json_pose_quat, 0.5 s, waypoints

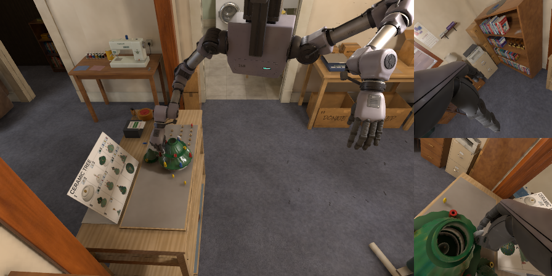R 363 -444 1019, 0 0 -100, 100 9 0, 4, tips 15 32 124, 21 57 126, 5 45 63, -12 43 56, -28 41 51. L 488 386 1466, 0 0 -100, -100 0 0, 96, tips 15 12 123, 26 -105 124, 5 -106 125, -16 -106 122, -40 -102 103. Base. Camera 1178 138 1996, -69 -25 -68, -32 95 -4
{"right": {"position": [0.363, -0.444, 1.019], "rotation": [0.000, -0.673, -0.740, 0.000], "gripper": 0.004, "thumb": [0.015, 0.032, 0.124], "index": [0.021, 0.057, 0.126], "middle": [0.005, 0.045, 0.063], "ring": [-0.012, 0.043, 0.056], "little": [-0.028, 0.041, 0.051]}, "left": {"position": [0.488, 0.386, 1.466], "rotation": [0.001, -0.707, 0.707, 0.000], "gripper": 0.096, "thumb": [0.015, 0.012, 0.123], "index": [0.026, -0.105, 0.124], "middle": [0.005, -0.106, 0.125], "ring": [-0.016, -0.106, 0.122], "little": [-0.040, -0.102, 0.103]}, "base": [0.000, 0.000, 0.000]}

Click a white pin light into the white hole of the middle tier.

{"right": {"position": [0.362, -0.445, 1.018], "rotation": [0.000, -0.673, -0.740, 0.001], "gripper": 0.016, "thumb": [0.015, 0.025, 0.124], "index": [0.022, 0.067, 0.126], "middle": [0.005, 0.045, 0.069], "ring": [-0.012, 0.042, 0.061], "little": [-0.028, 0.039, 0.055]}}
